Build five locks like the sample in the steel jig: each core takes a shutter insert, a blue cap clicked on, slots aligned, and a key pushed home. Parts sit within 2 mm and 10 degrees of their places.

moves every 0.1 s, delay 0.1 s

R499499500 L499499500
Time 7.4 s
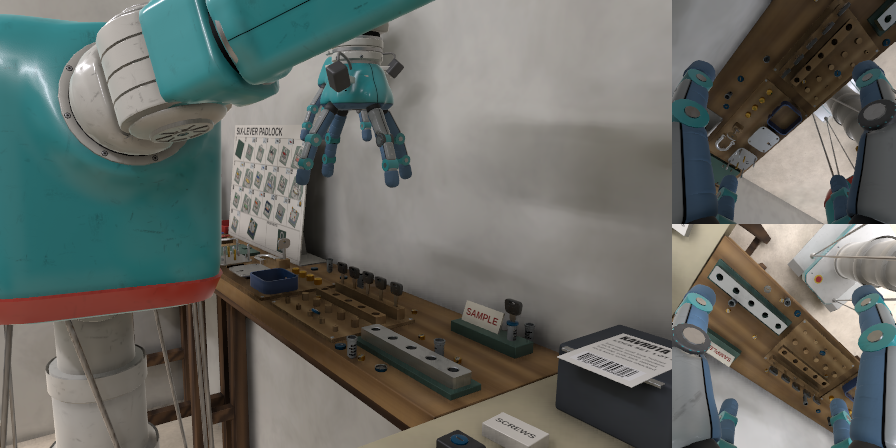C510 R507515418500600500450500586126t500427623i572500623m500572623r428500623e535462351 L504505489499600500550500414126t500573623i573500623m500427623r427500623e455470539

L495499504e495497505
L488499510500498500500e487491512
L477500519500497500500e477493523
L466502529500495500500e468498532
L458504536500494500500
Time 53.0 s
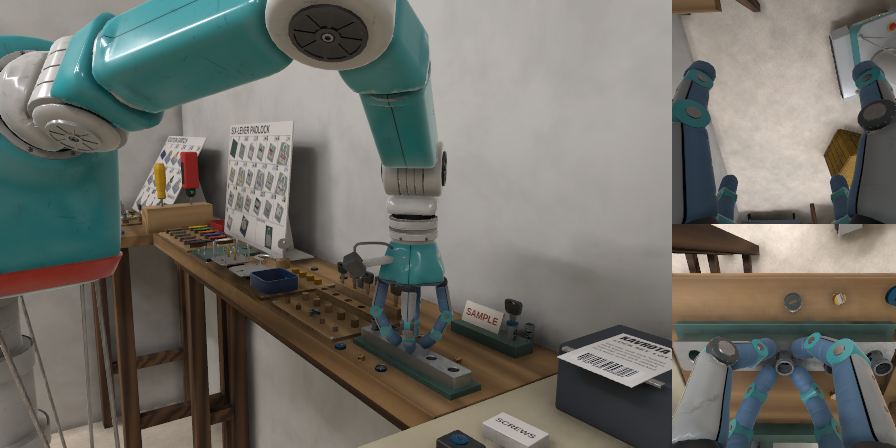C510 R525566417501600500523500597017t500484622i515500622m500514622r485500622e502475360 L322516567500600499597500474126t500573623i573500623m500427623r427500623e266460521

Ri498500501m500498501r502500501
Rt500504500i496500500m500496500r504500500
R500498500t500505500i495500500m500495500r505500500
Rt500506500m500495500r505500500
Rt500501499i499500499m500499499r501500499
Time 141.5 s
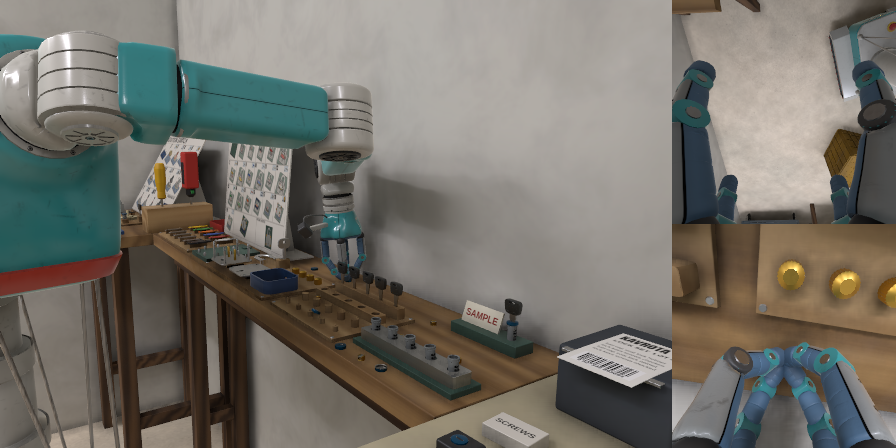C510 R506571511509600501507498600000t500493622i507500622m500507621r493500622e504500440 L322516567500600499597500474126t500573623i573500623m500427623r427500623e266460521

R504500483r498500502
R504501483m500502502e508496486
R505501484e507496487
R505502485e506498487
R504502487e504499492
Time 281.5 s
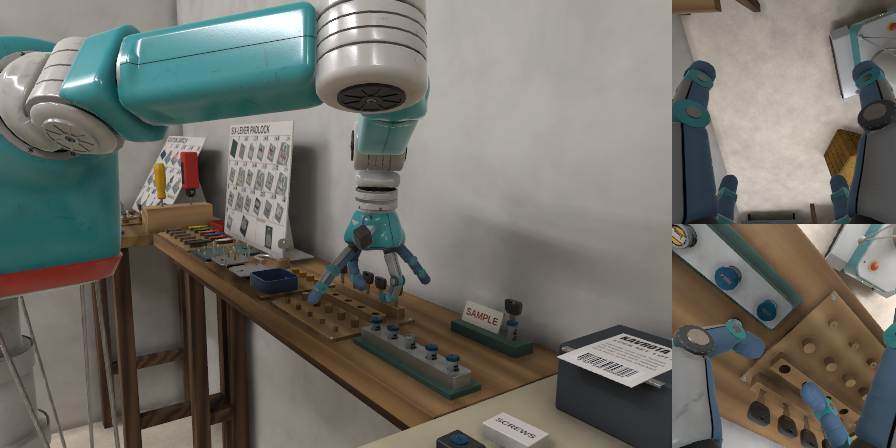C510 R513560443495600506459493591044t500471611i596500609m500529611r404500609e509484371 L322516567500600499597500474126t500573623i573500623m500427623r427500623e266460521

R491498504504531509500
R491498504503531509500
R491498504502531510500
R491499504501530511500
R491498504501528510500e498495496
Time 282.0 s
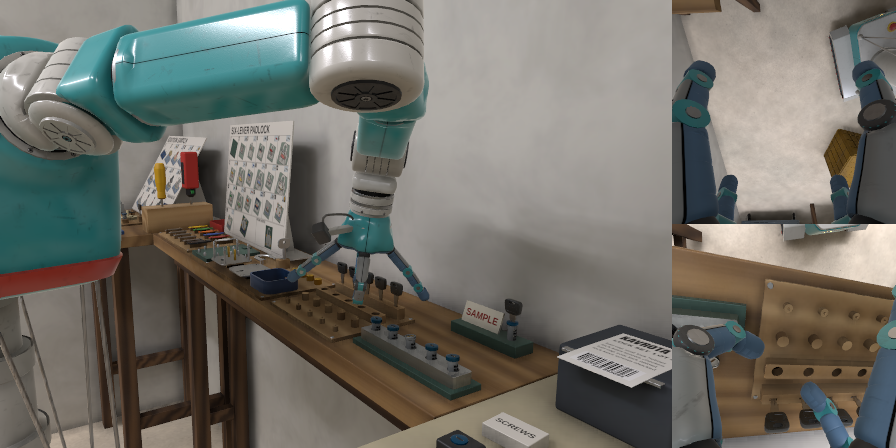C510 R508560445485597517517486598044t500471611i596500608m500529611r404500609e508484369 L322516567500600499597500474126t500573623i573500623m500427623r427500623e266460521

R493498503501522508500
R495498502500515506500
R498499500500508504500
hold
hold
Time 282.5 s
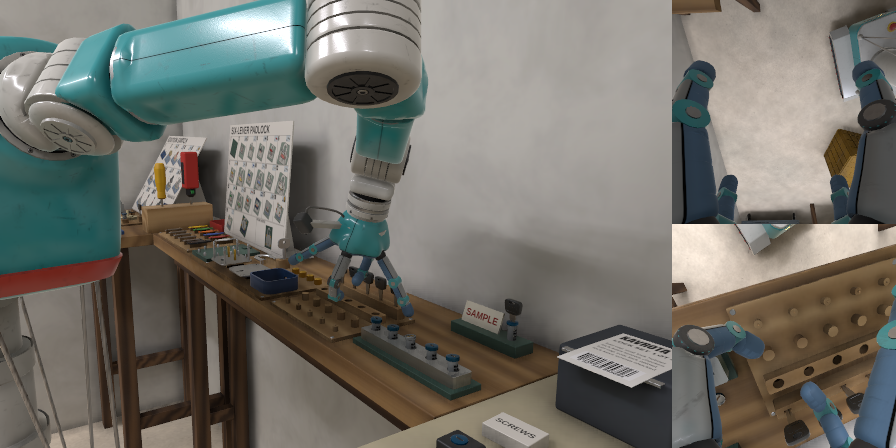C510 R505560447479595523547489588044t500471611i596500608m500529611r404500609e508483368 L322516567500600499597500474126t500573623i573500623m500427623r427500623e266460521

hold
R499502500
R498507500
R498513500
R498516500
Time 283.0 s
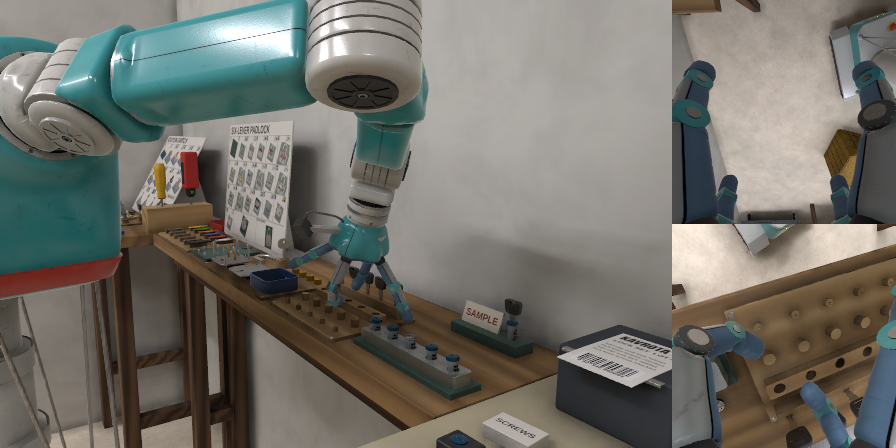C510 R505563447479595523547489588044t500471611i596500608m500529611r404500609e508485369 L322516567500600499597500474126t500573623i573500623m500427623r427500623e266460521

R498515500
R499512499
R500507499
R500503500
R500502500500499500500
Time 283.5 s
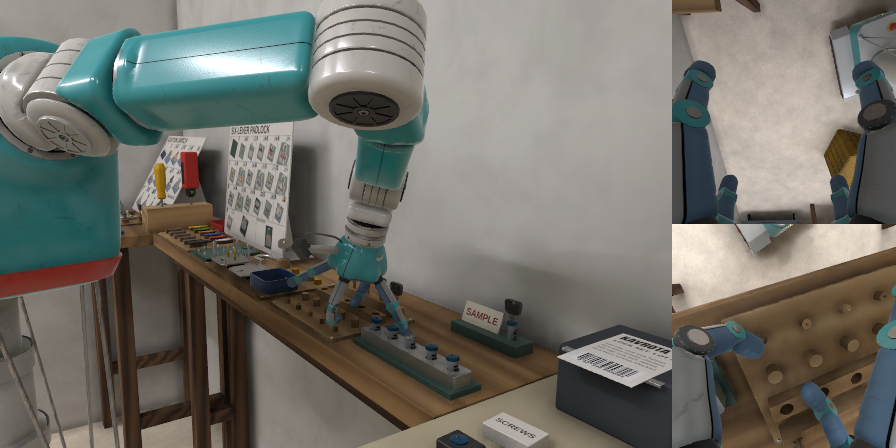C510 R504569447480595523547489588044t500471611i596500608m500529611r402500607e509488370 L322516567500600499597500474126t500573623i573500623m500427623r427500623e266460521

hold
hold
Rr503500503
hold
R500499501r504500504
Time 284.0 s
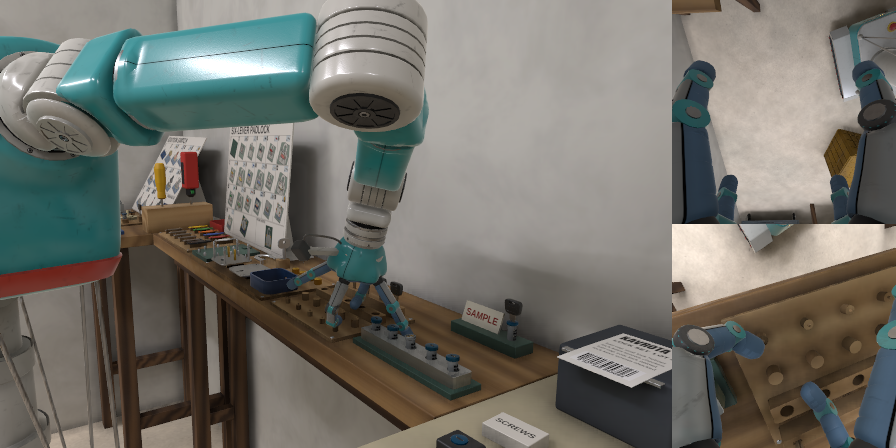C510 R504569447480595522546489588044t500471611i596500608m500529611r402500606e509488370 L322516567500600499597500474126t500573623i573500623m500427623r427500623e266460521

R499499503
R499499506
R499499510r503500503
R498499513
R498499514
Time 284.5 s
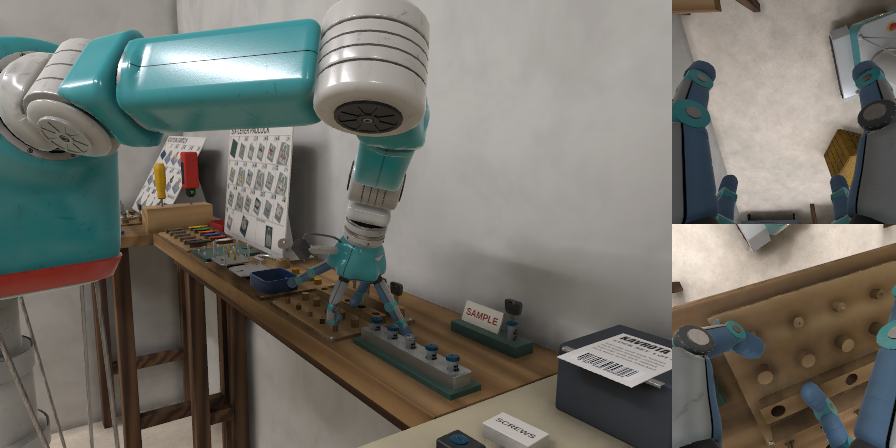C510 R504569451480595522546489588044t500471611i596500608m500529611r402500607e510490373 L322516567500600499597500474126t500573623i573500623m500427623r427500623e266460521

R498499514
R498499514r504500503
R498499511
R499499507r505500504
R499499504r507500506
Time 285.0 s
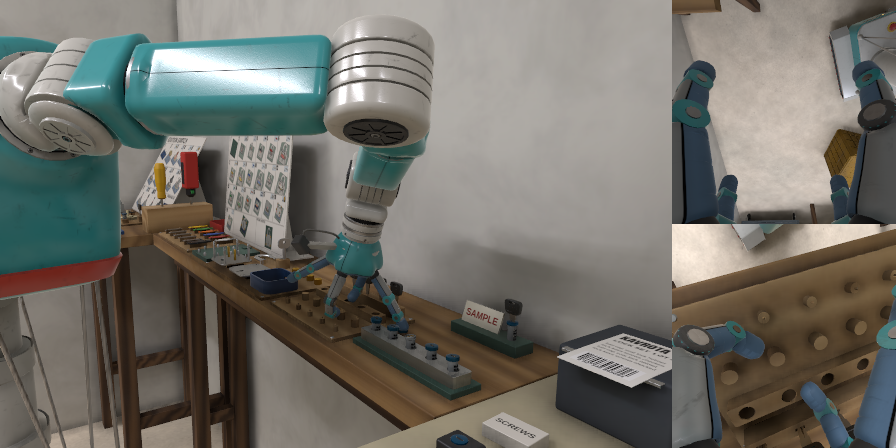C510 R504569456480595522546489588044t500471611i596500608m500529611r401500606e512492378 L322516567500600499597500474126t500573623i573500623m500427623r427500623e266460521

Rr508500507
R499498501r509500508
R499496500r507500506
R499491500r507500506
R500483500
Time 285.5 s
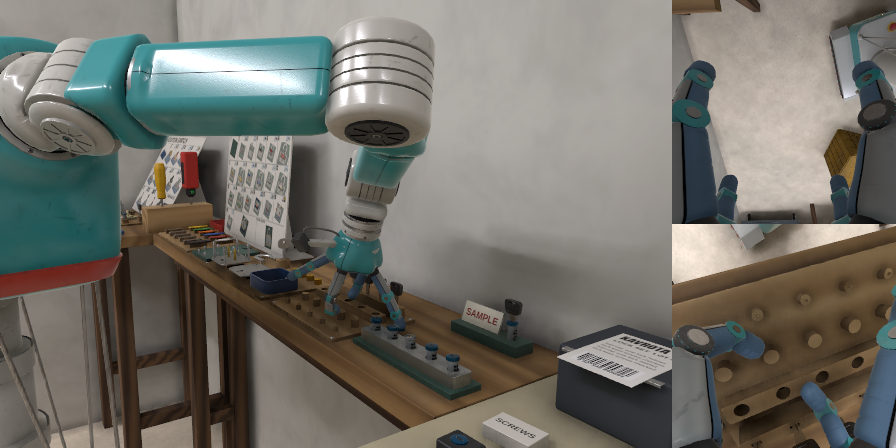C510 R504568457480595522546489588044t500471611i596500608m500529611r407500611e512492378 L322516567500600499597500474126t500573623i573500623m500427623r427500623e266460521

R500480500r499500500
R500481500r496500497
R499488500r495500496
R499494500
hold
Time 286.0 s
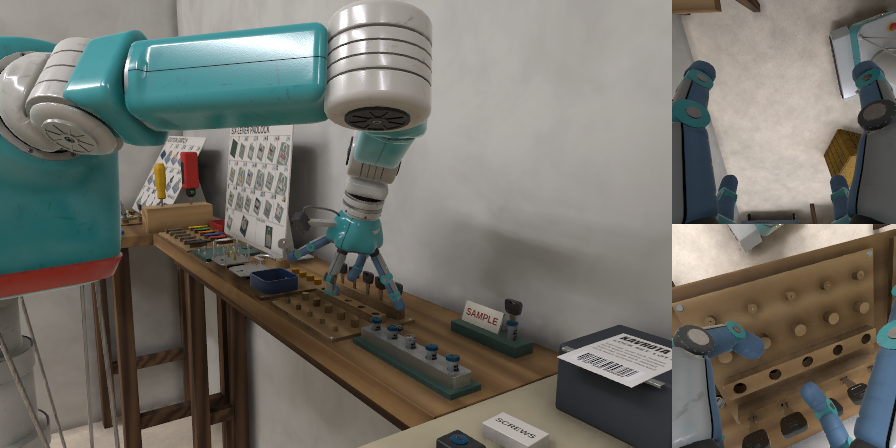C510 R503561457479595523546489588044t500471611i596500608m500529611r405500609e511489376 L322516567500600499597500474126t500573623i573500623m500427623r427500623e266460521

hold
R500498499
R501496499500499500500
R502494499500496499500
R508493496502487496500
R514494493503477493500
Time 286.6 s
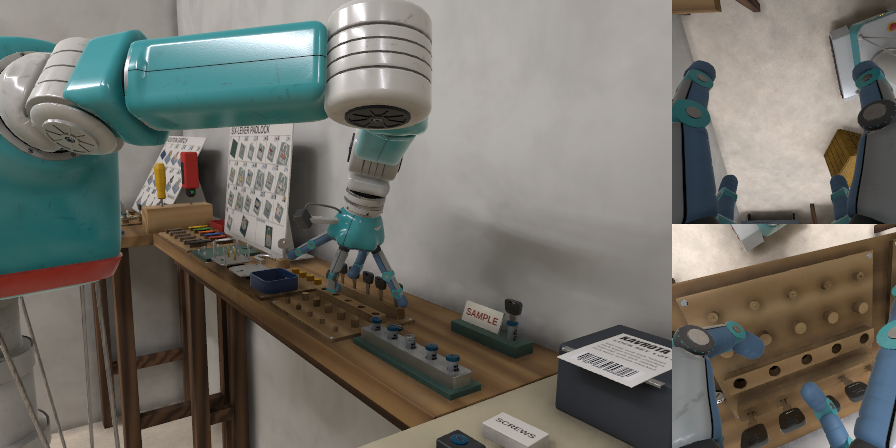C510 R505559456480595522537487592044t500471611i596500608m500529611r404500609e511488376 L322516567500600499597500474126t500573623i573500623m500427623r427500623e266460521

R518499492503472492500
R520505492504470491500
R520509492504469491500e500501500
R520510491503469492500
R519509492502470492500
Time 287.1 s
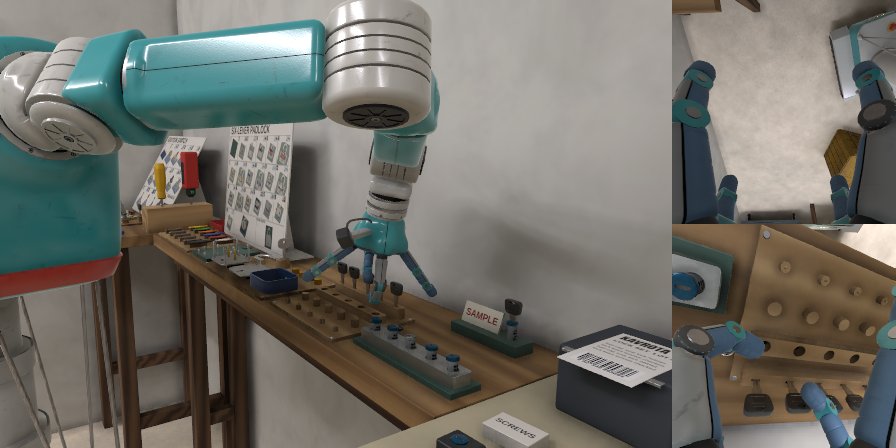C510 R516562452484597518482479596044t500471611i596500608m500529611r404500609e511488375 L322516567500600499597500474126t500573623i573500623m500427623r427500623e266460521

R518509492502471493500
R514507494502478494500
R509504496501486496500
R504501499501493498500
R501499500
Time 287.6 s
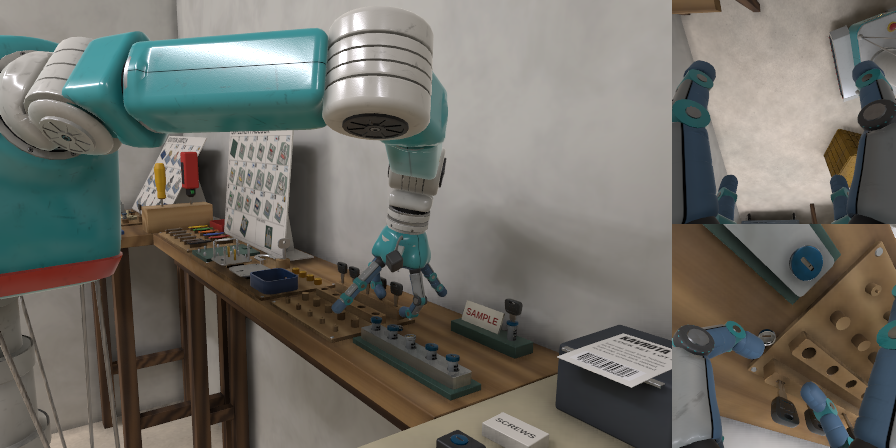C510 R522566450487598516448479583044t500471611i596500608m500529611r404500609e511490376 L322516567500600499597500474126t500573623i573500623m500427623r427500623e266460521

hold
hold
R499503500
R499509500
R499513500
R500514500
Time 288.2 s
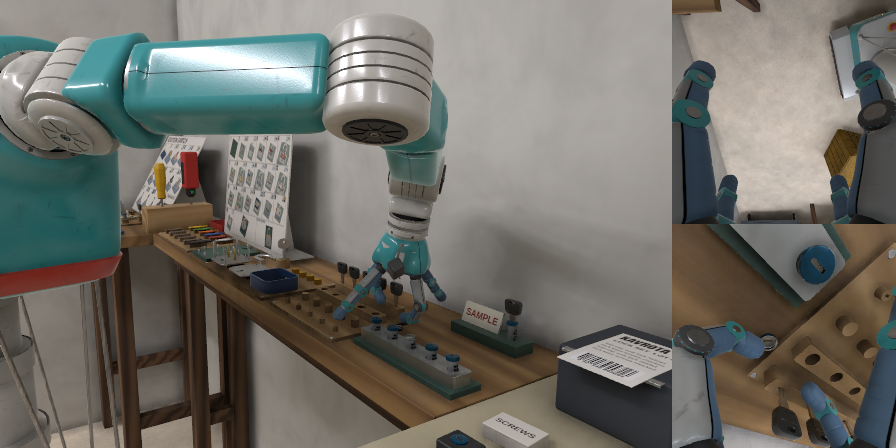C510 R522570450487598516448479583044t500471611i596500608m500529611r404500609e511492376 L322516567500600499597500474126t500573623i573500623m500427623r427500623e266460521

R499510500
R499505500
hold
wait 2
R499499500t500499500
R499499501
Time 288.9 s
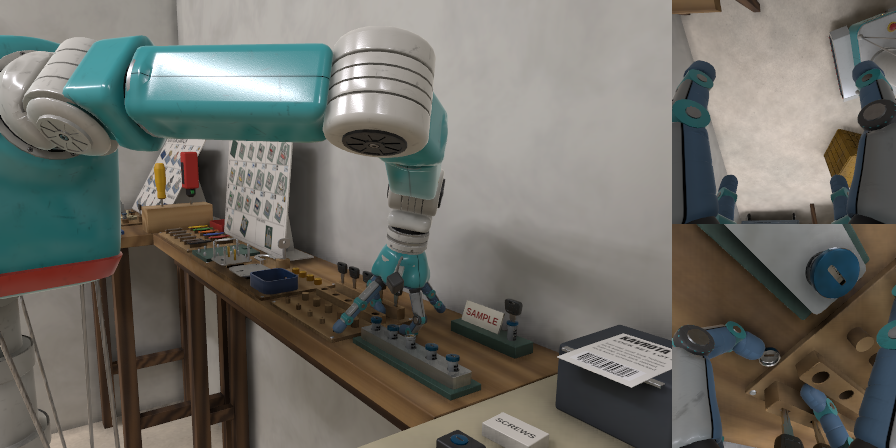C510 R522573450487598516448479583043t500472611i596500608m500529611r404500609e512494377 L322516567500600499597500474126t500573623i573500623m500427623r427500623e266460521

R498499502
R498499502
R498499502
R498499502
hold
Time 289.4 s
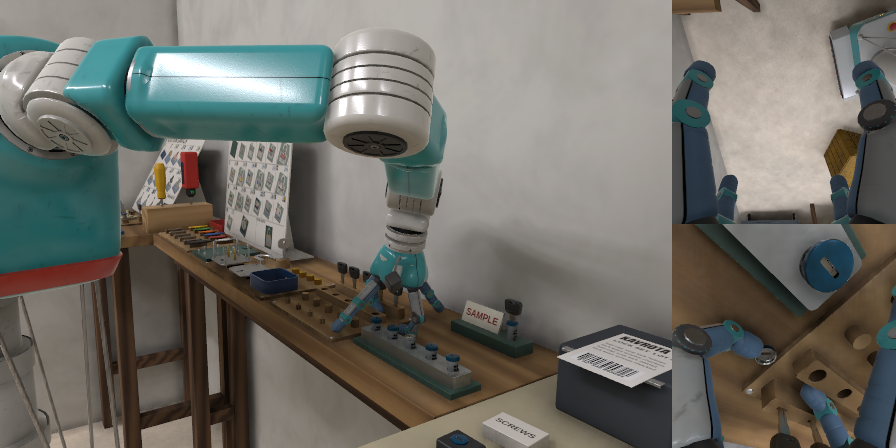C510 R522573451487598516449480583045t500470611i596500608m500529611r404500609e512494378 L322516567500600499597500474126t500573623i573500623m500427623r427500623e266460521

hold
R499498501t500502501
R499496501
R499495502500500500500
R499494502t500503500
R499494502
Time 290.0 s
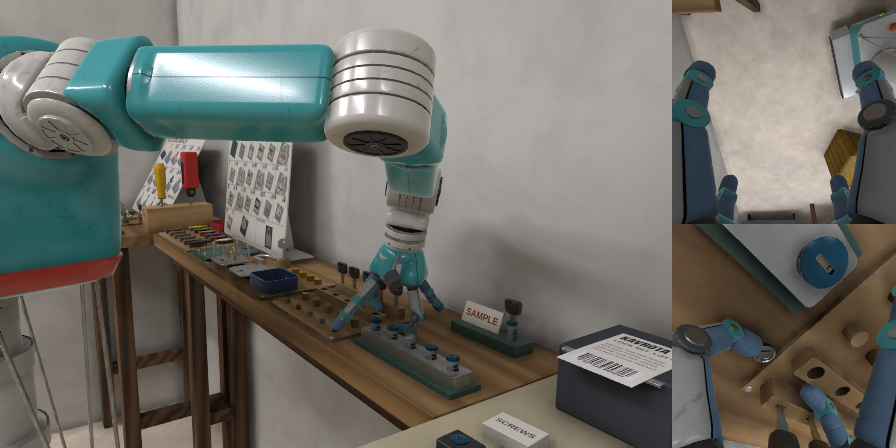C510 R521573451487598515449480583046t500469613i596500608m500529611r404500609e512494378 L322516567500600499597500474126t500573623i573500623m500427623r427500623e266460521

R499494502t500504498
R498494503t500505498
R497495505t500505497
R496496506
R495497508t500506497
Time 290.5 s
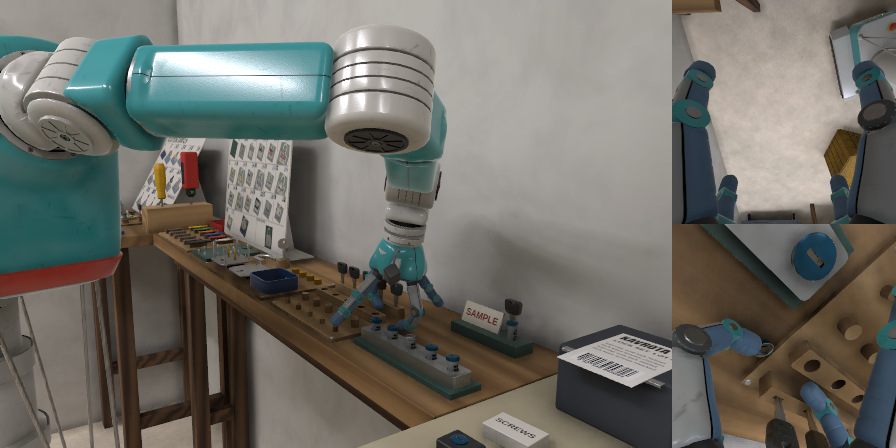C510 R521571451487598515449480584047t500468613i596500608m500529611r404500609e512494378 L322516567500600499597500474126t500573623i573500623m500427623r427500623e266460521

R495498509t500508497
R494498509
R493499510t500511496
R492499510t500513496
R492500511t500515495
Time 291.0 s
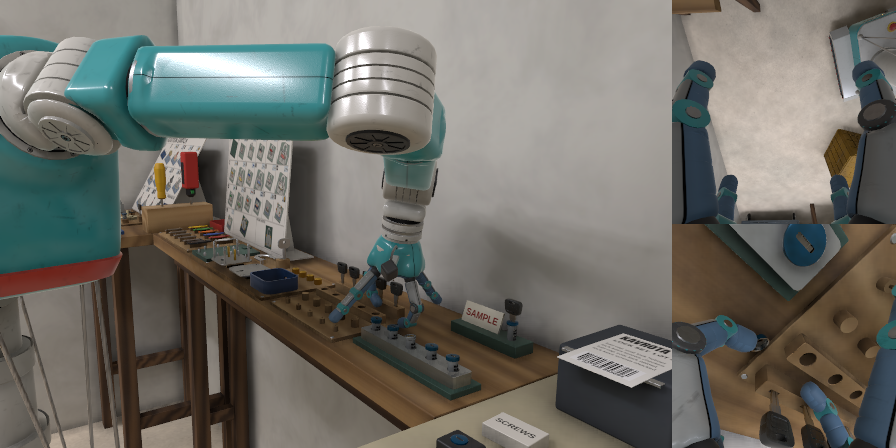C510 R521570453488598514449482584052t500464613i596500608m500529611r404500609e512494379 L322516567500600499597500474126t500573623i573500623m500427623r427500623e266460521

R492500511t500517494
R492501511t500519494
R493500511t500522493
R493499512t500524492
R493498513
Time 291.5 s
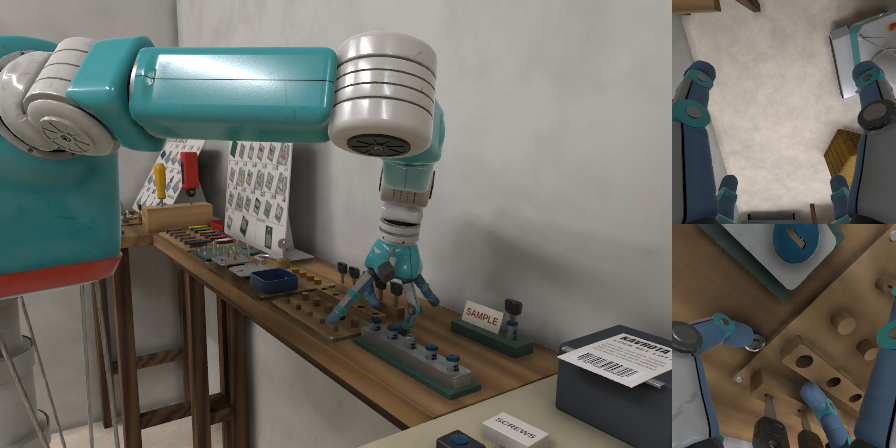C510 R520571453488598513449482584054t500461615i596500608m500529611r404500609e513494380 L322516567500600500597500474126t500573623i573500623m500427623r427500623e266460521

R492499514
R492499514
R492497513t500525491
R493494512
R497488506
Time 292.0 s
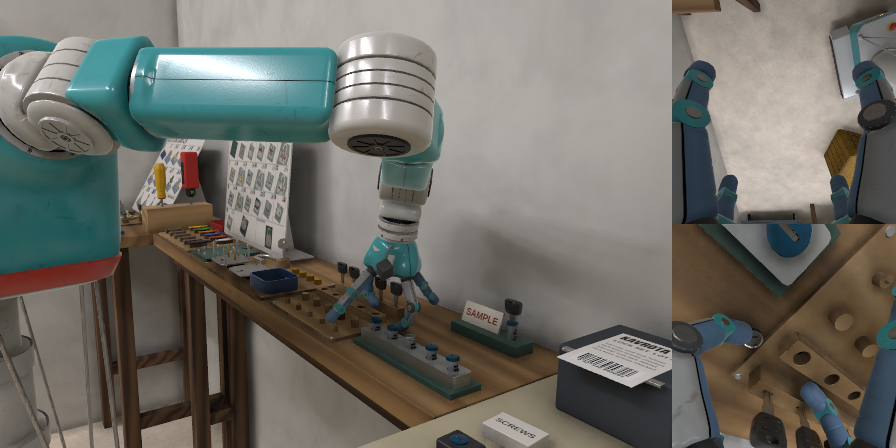C510 R520571453488598513449483585056t500459617i596500608m500529611r404500609e513494380 L322516566499600500597500474126t500573623i573500623m500427623r427500623e266460521

R502482499t500526490
R504483495
R507490488t500498500
R505494491t500489503
Rt500488503
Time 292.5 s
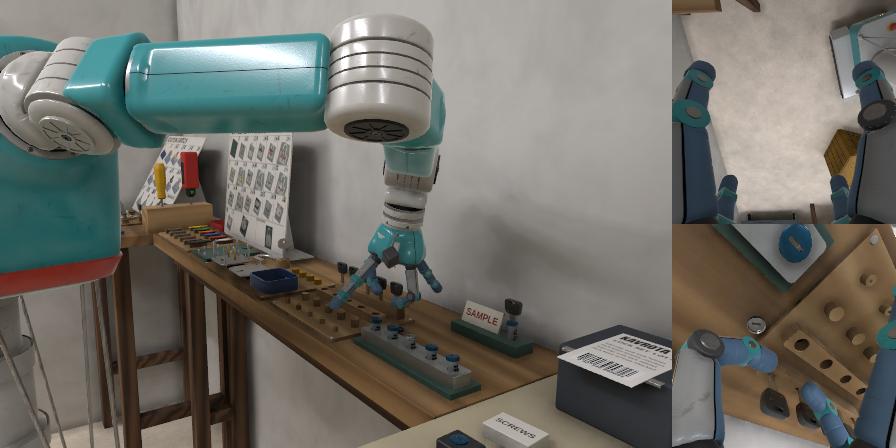C510 R522565451487598516448480583034t500481610i596500608m500529611r404500609e511491376 L322516567500600499597500474126t500573623i573500623m500427623r427500623e266460521

R500498500
Rt500497500
R500500499
R501504498500501501500
R502510496499501501500e501502502
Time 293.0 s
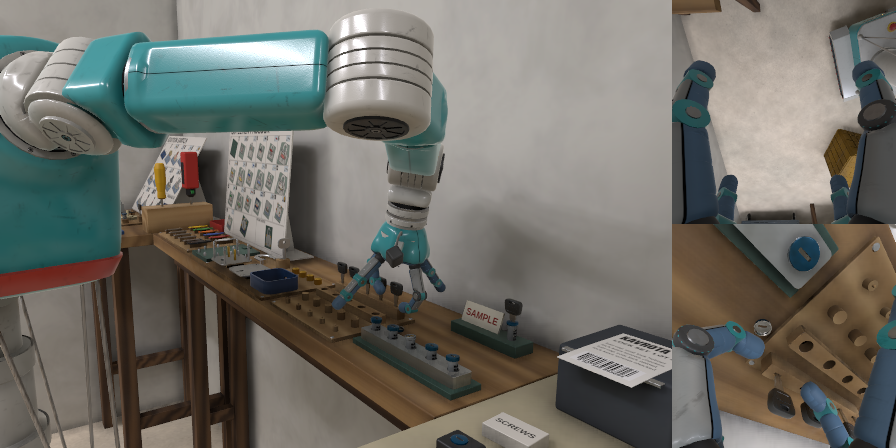C510 R522565451487598516449480583044t500471611i596500608m500529611r404500609e511491376 L322516567500600499597500474126t500573623i573500623m500427623r427500623e266460521

R502515495499502502500e501504503
R502516496499502502500
R501512497
R500506499
R499502501
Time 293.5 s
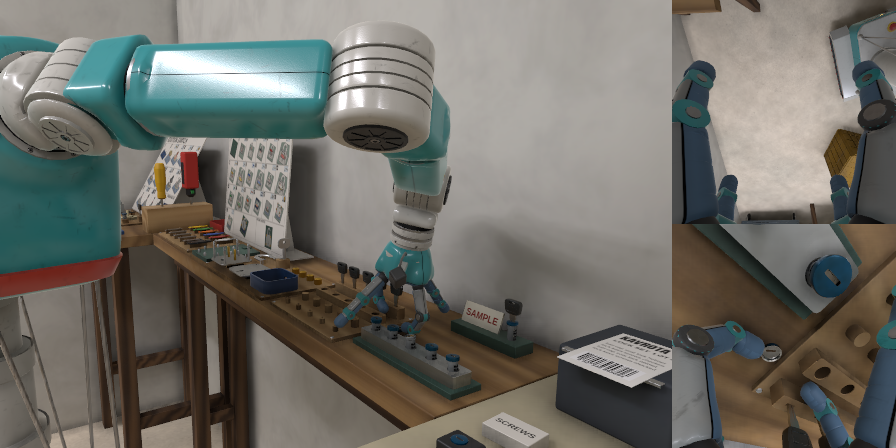C510 R523573449484598515451480585044t500471611i596500608m500529611r404500609e512494377 L322516567500600499597500474126t500573623i573500623m500427623r427500623e266460521

R498499502
R498498503
R497498504
R498498503
R498498502
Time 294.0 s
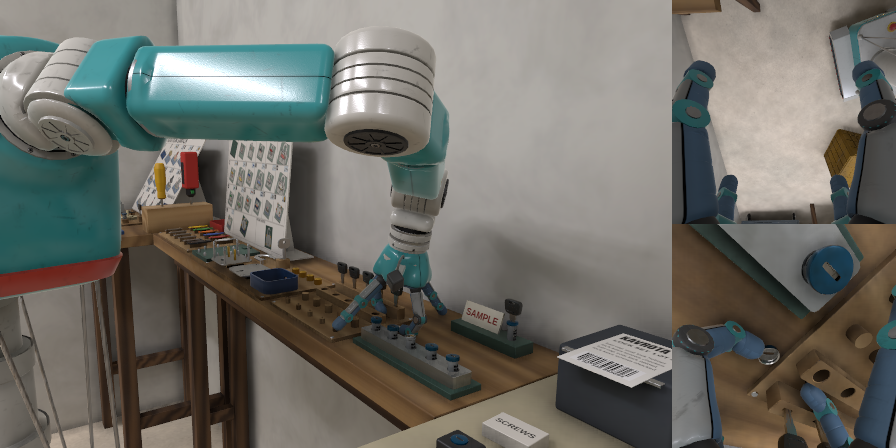C510 R522573450484598515451480585044t500471611i596500608m500529611r404500609e512494378 L322516567500600499597500474126t500573623i573500623m500427623r427500623e266460521

hold
R499499501
R499499501
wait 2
R499499501
hold
R498499501
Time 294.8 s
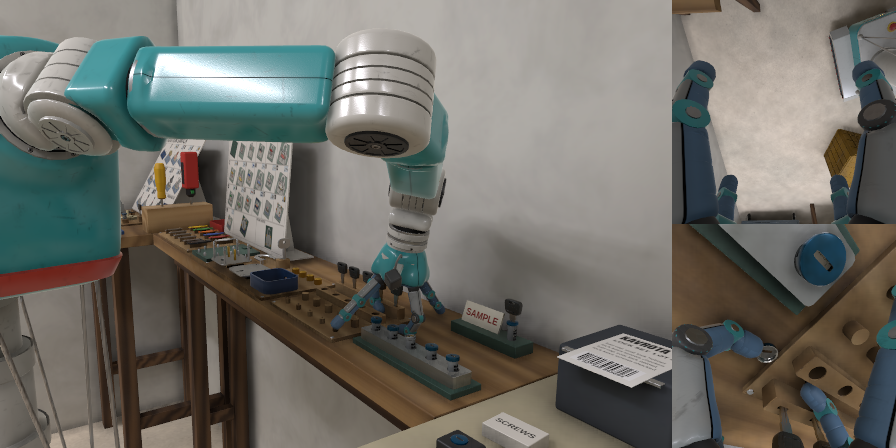C510 R522573451485598514451480585045t500470611i596500608m500529611r404500609e512494379 L322516567500600499597500474126t500573623i573500623m500427623r427500623e266460521

R498499502t500502499
hold
R498498502t500503499
R498497501t500504499
R499496501
R499495501t500505499
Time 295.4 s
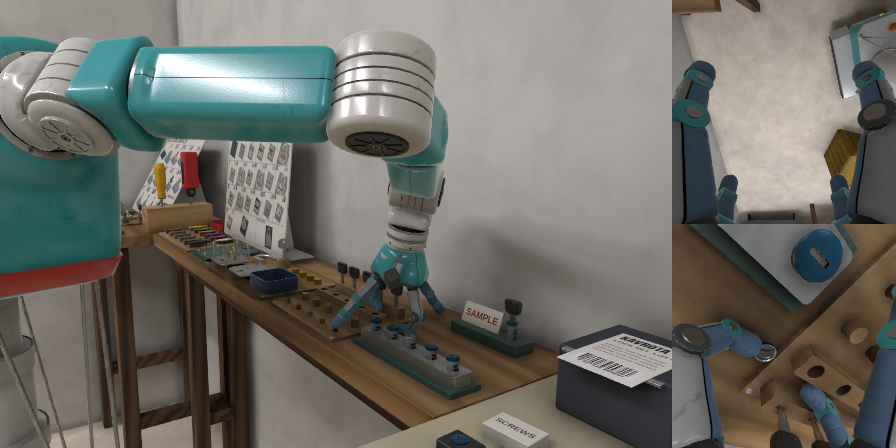C510 R521573451485598514451480585046t500469612i596500608m500529611r404500609e512494379 L322516567500600499597500474126t500573623i573500623m500427623r427500623e266460521

R499495502
Rt500506498
hold
hold
R498497501t500507497
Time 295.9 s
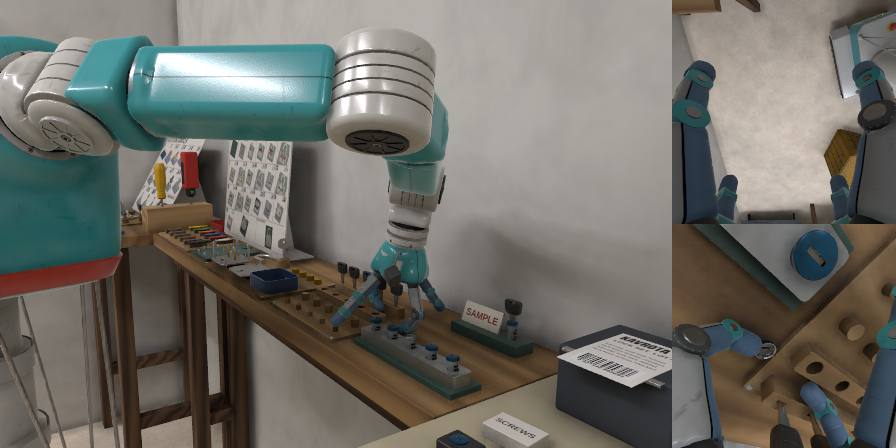C510 R521572451485598514451480585046t500469612i596500608m500529611r404500609e512494379 L322516567500600499597500474126t500573623i573500623m500427623r427500623e266460521

R498495502
R498495502t500507497
R498495503t500507497
R497496504
R497497504
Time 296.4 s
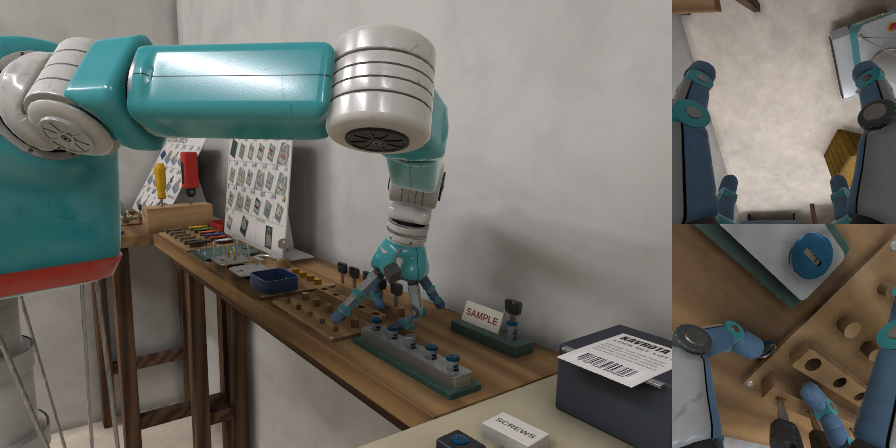C510 R521570451485598515451480585041t500474609i596500608m500529611r404500609e512493379 L322516567500600499597500474126t500573623i573500623m500427623r427500623e266460521

R499498501
Rt500499501
Rt500496502
Rt500495503
Rt500495502
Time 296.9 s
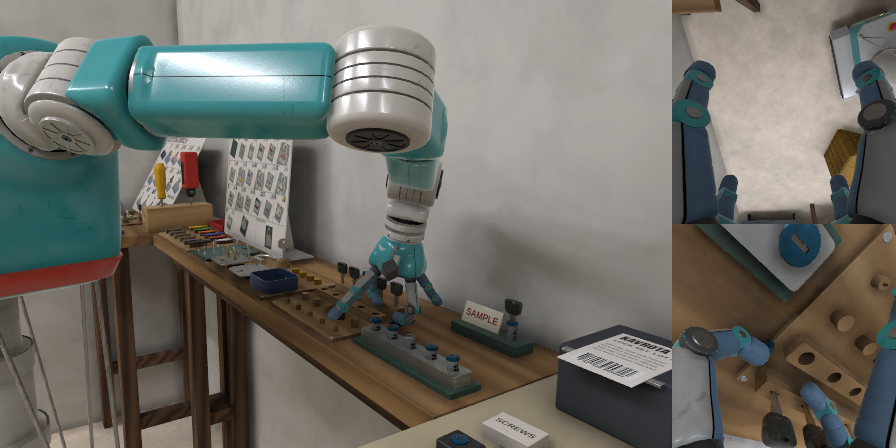C510 R521570452485598515451480585040t500475609i596500608m500529611r404500609e512493379 L322516567500600499597500474126t500573623i573500623m500427623r427500623e266460521

Rt500495502
Rt500496502
hold
Rt500497502
hold
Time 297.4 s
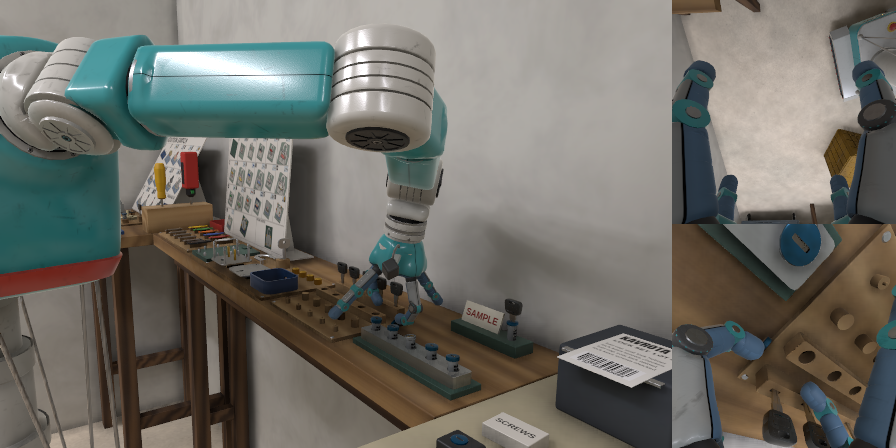C510 R521570452485598515451480585044t500471611i596500608m500529611r404500609e512493379 L322516567500600499597500474126t500573623i573500623m500427623r427500623e266460521

Rt500498502
Rt500499502
Rt500500502
hold
Rt500501501
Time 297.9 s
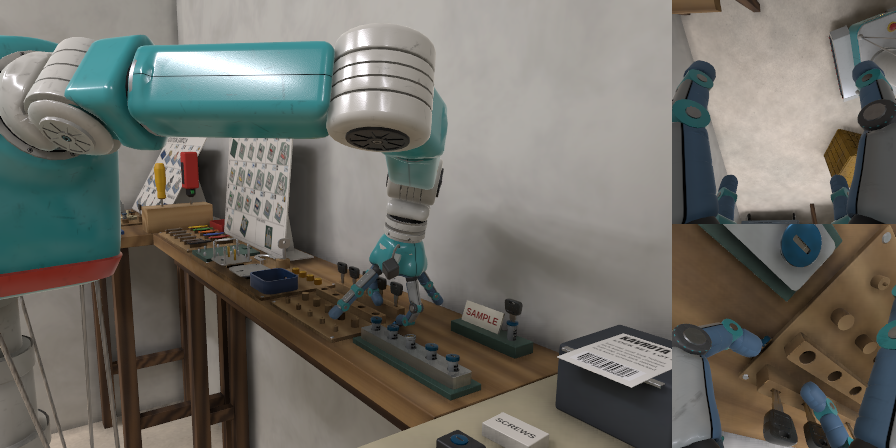C510 R521570452485598514451480585046t500469612i596500608m500529611r404500609e512493379 L322516567500600499597500474126t500573623i573500623m500427623r427500623e266460521

R498501501t500501501
R498501502t500501501
R497502503t500501501
R496502504
R496502504
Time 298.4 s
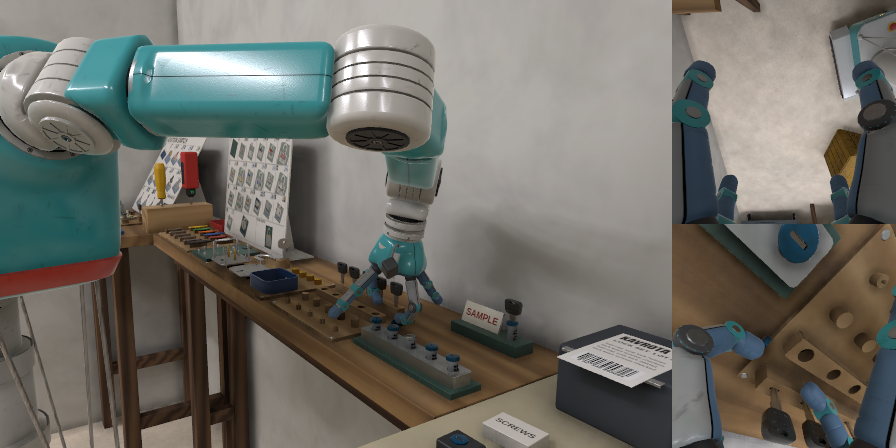C510 R520570453485598514451480585042t500473610i596500608m500529611r404500609e512494380 L322516567500600499597500474126t500573623i573500623m500427623r427500623e266460521

R497502503
R496503504
R496503504
R497504504t500498503
R498500502t500499500
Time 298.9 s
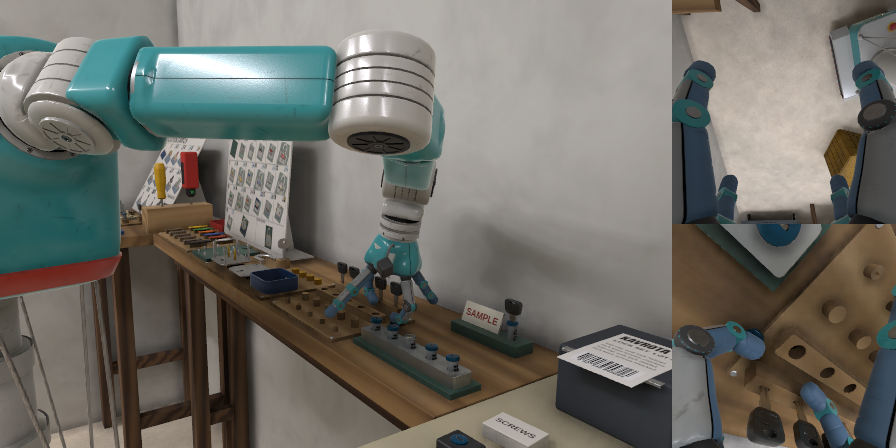C510 R519571455485598514451480585044t500472612i596500608m500529611r404500609e513494381 L322516567500600499597500474126t500573623i573500623m500427623r427500623e266460521

R498500503
R498500503
R498500503
R497500503t500501500
hold
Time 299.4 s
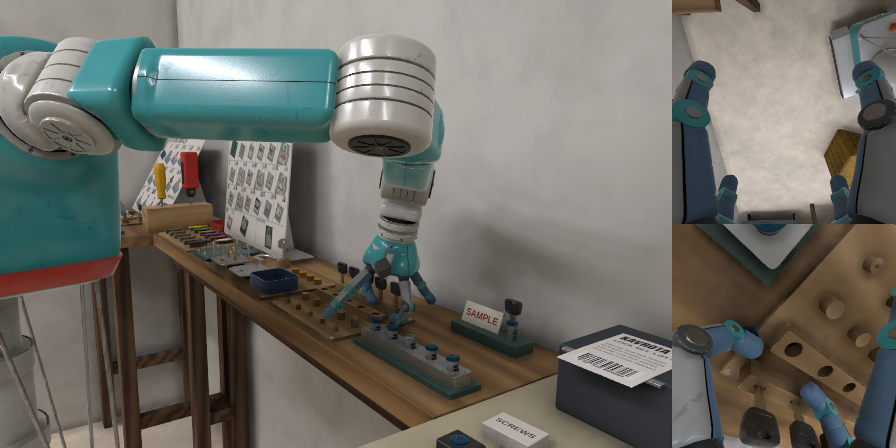C510 R519571456485598514451480585045t500471611i596500608m500529611r404500609e513495382 L322516567500600499597500474126t500573623i573500623m500427623r427500623e266460521

hold
R499500500
hold
Rt500499501
hold
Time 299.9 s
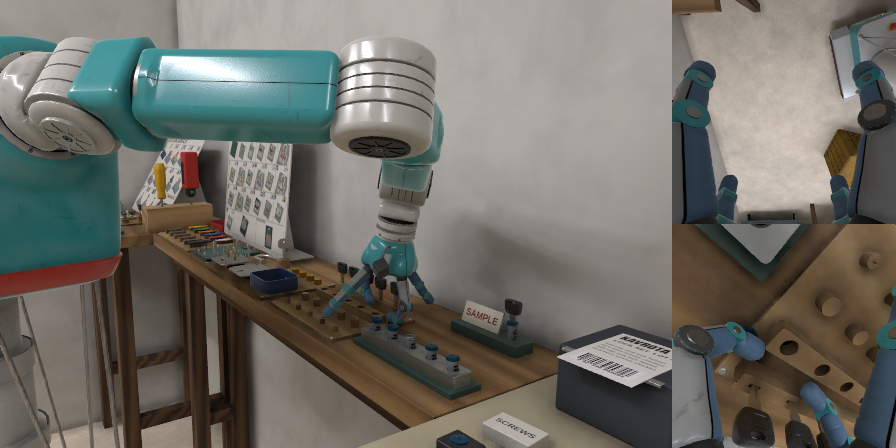C510 R518571456485598514451480585043t500472610i596500608m500529611r404500609e513495382 L322516567500600499597500474126t500573623i573500623m500427623r427500623e266460521

hold
R500500500501499500500
R500500501501498500500
R500500502501498500500t500498502
R500500503501498500500
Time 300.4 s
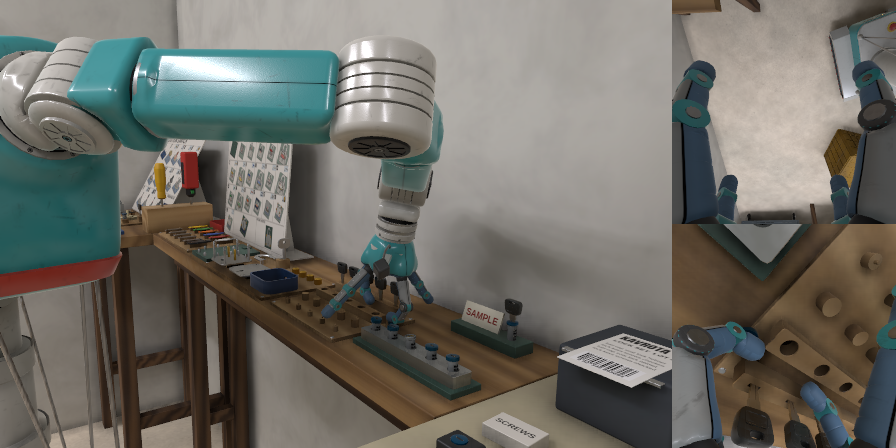C510 R518571457485598515450479584043t500472610i596500608m500529611r404500609e513495382 L322516567500600499597500474126t500573623i573500623m500427623r427500623e266460521

R499500503500498500500
R499500502500498500500t500498502
hold
hold
R500498500t500498502
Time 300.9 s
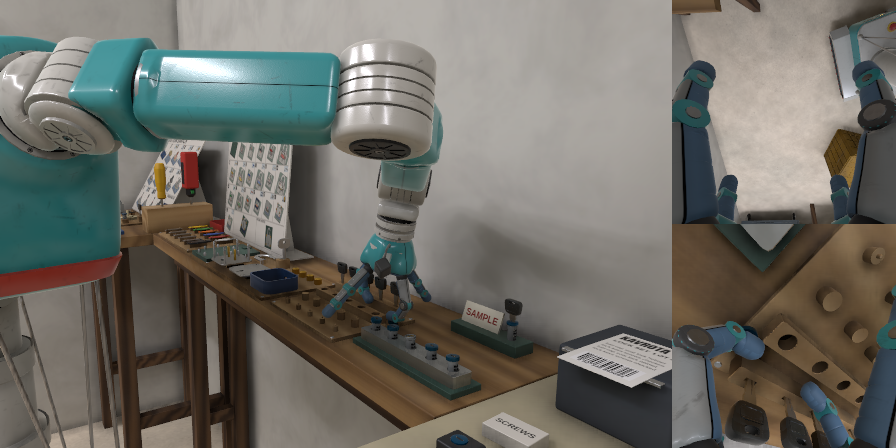C510 R518571458485598514447480583044t500472611i596500608m500529611r404500609e513496383 L322516567500600499597500474126t500573623i573500623m500427623r427500623e266460521

R500494499
R502488497499500498500
R504483493496501496500t500506500m500496500
R507485487492502492500t500510499m500489500
R509491483490503490500t500508499
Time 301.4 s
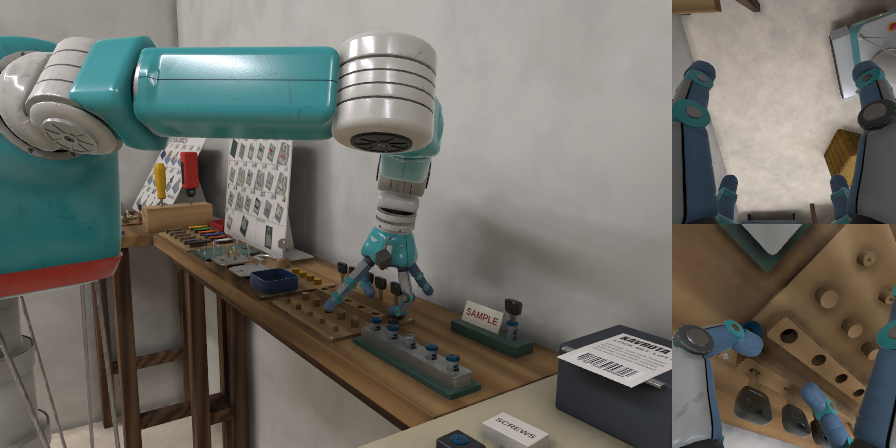C510 R519566456489599511448485584041t500473613i596500608m500527611r404500609e513492382 L322516567500600499597500474126t500573623i573500623m500427623r427500623e266460521

R508494486492503492500t500505499m500494500
R505496490495502495500t500504499m500496499
R502497495497501497500
Rt500499499m500497499
Rt500503497i498500502m500492496r501500501
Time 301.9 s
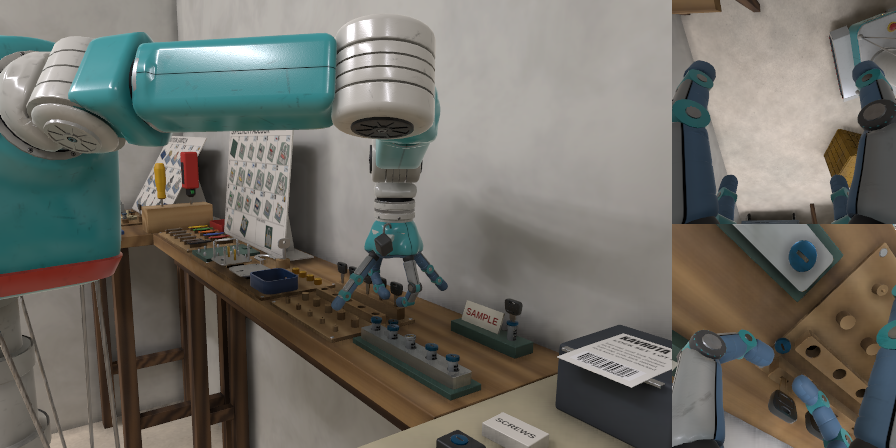C510 R522565450500600500450500587023t500481611i596500608m500518611r404500609e513491382 L322516567500600499597500474126t500573623i573500623m500427623r427500623e266460521

Rt500501499i499500500m500498499r500500499
R500500499t500505498i498500502m500495497r502500501
R500504499500499500500t500500502i500500499m500504502r499500499
R500510499500498500500i503500497r498500498
R500515499500497500500i503500497r498500498
